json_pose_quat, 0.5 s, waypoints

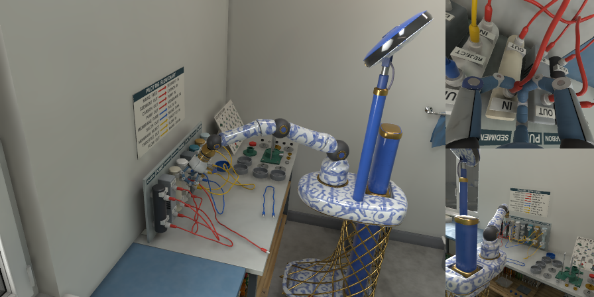R 750 320 230, 52 13 -85, 2 99 16, 7, tips 0 -17 133, 10 6 131, -1 7 131. Base. Camera 176 1807 1158, 23 -87 -43, -96 -27 2
{"arm": {"position": [0.750, 0.320, 0.230], "rotation": [0.266, 0.032, 0.960, 0.077], "gripper": 0.007, "thumb": [0.000, -0.017, 0.133], "index": [0.010, 0.006, 0.131], "middle": [-0.001, 0.007, 0.131]}, "base": [0.000, 0.000, 0.000]}

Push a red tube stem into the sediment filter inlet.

{"arm": {"position": [0.743, 0.321, 0.234], "rotation": [0.269, 0.027, 0.959, 0.079], "thumb": [0.000, -0.018, 0.133], "index": [0.009, 0.005, 0.131], "middle": [-0.002, 0.007, 0.131]}, "base": [0.001, 0.000, -0.001]}
